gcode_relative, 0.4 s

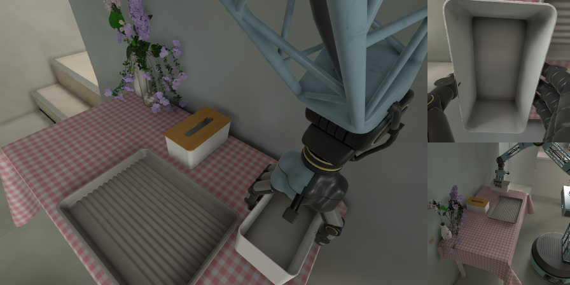R 830 -292 141, 3 0 -100, 3 100 1, 120, tips 0 -76 176, 30 67 178, 0 67 178, -30 67 178. Camera 545 -284 550, 59 42 -69, 62 -78 6

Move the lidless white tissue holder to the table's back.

G91 G1 X77.0 Y52.6 Z4.1 A0.1 B0.3 C0.6 S104.6
